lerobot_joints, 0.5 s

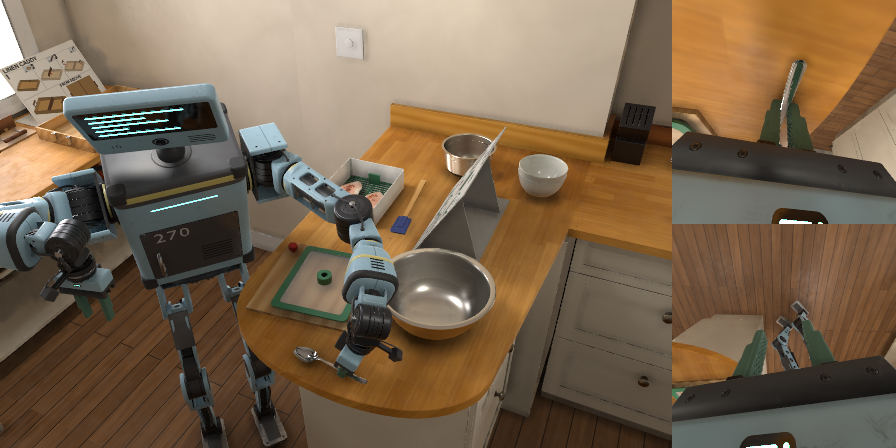R joints 150 58 -113 128 114 -87 100, 358 -248 194, 0 0 -100, -55 -83 0, 46. L joints 106 28 -98 49 -67 91 62, 588 252 16, -28 -24 -93, 67 -74 -1, 10. Torso joints 458. Base. Camera 1454 -27 1107, -77 25 -59, 35 94 -6
{"right_j1.pos": 150.2, "right_j2.pos": 57.6, "right_j3.pos": -112.8, "right_j4.pos": 128.3, "right_j5.pos": 113.7, "right_j6.pos": -86.8, "right_j7.pos": 99.5, "right_grip.pos": 42, "left_j1.pos": 106.0, "left_j2.pos": 28.2, "left_j3.pos": -97.6, "left_j4.pos": 49.3, "left_j5.pos": -67.5, "left_j6.pos": 90.8, "left_j7.pos": 61.5, "left_grip.pos": 9, "t1.pos": 457.6, "forward.pos": 0.0, "left.pos": 0.0, "turn_left.pos": 0.0}

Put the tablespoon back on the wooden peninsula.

{"right_j1.pos": 150.2, "right_j2.pos": 57.6, "right_j3.pos": -112.8, "right_j4.pos": 128.3, "right_j5.pos": 113.7, "right_j6.pos": -86.8, "right_j7.pos": 99.5, "right_grip.pos": 42, "left_j1.pos": 106.1, "left_j2.pos": 28.2, "left_j3.pos": -97.6, "left_j4.pos": 49.4, "left_j5.pos": -67.4, "left_j6.pos": 90.9, "left_j7.pos": 61.6, "left_grip.pos": 27, "t1.pos": 457.6, "forward.pos": 0.0, "left.pos": 0.0, "turn_left.pos": 0.0}
